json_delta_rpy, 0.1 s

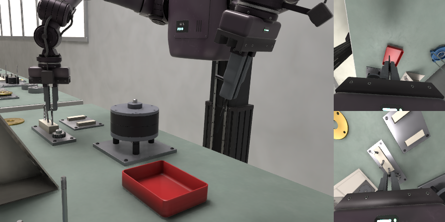R 541 -173 93, 0 0 -100, -87 49 0, 9. L 459 428 222, 4 -26 -97, 99 14 0, 5. Base. Camera 855 725 293, -64 -74 -22, -76 65 4

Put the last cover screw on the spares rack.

{"right": {"position": {"x": 0.0, "y": 0.0, "z": -0.4}, "grip": 0.17}, "left": {"grip": 0.00}}
